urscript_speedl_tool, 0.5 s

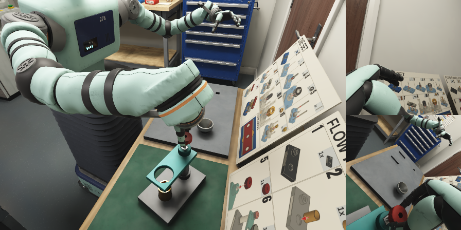R 23 323 319, 0 100 -1, 30 1 95, 15, tips 12 20 105, 12 58 105, 5 38 53. L 209 241 856, -20 39 -90, -83 42 37, 81, tips 13 10 103, 18 -89 104, 3 -89 105. Camera 492, -1 63 77, 100 1 0

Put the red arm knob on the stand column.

speedl(in_tool([0.000, 0.000, 0.018, 0.00, 0.00, 0.00]), a=5) # right
rq_move(255) # right
set_thumb([0.000, 0.002, -0.001]) # right
set_index([0.000, 0.000, 0.000]) # right
set_middle([0.000, 0.000, 0.000]) # right
speedl(in_tool([0.000, 0.000, 0.000, 0.00, 0.00, 0.00]), a=5) # left
rq_move(0) # left
set_thumb([0.000, 0.000, 0.000]) # left
set_index([0.000, 0.000, 0.000]) # left
set_middle([0.000, 0.000, 0.000]) # left
